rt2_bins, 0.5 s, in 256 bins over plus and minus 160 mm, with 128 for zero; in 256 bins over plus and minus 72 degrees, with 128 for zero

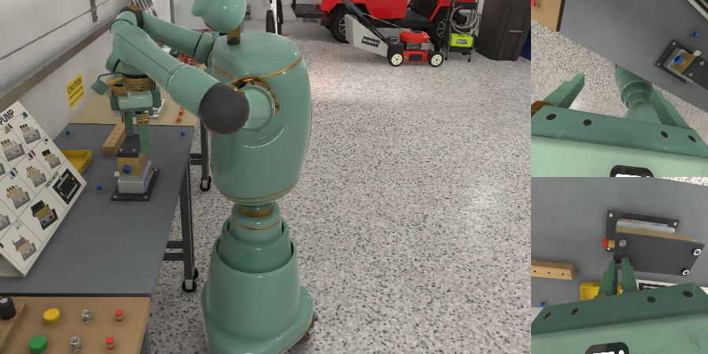R 395 -42 1005, 0 0 -100, -13 99 0, 9. L 350 271 1122, 0 0 -100, 5 -100 0, 110. Base. Camera 331 1276 1567, -24 -84 -49, -97 25 4

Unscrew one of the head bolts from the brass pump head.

0 128 128 128 128 128 161 240 128 128 128 128 128 128 0 128 128 128
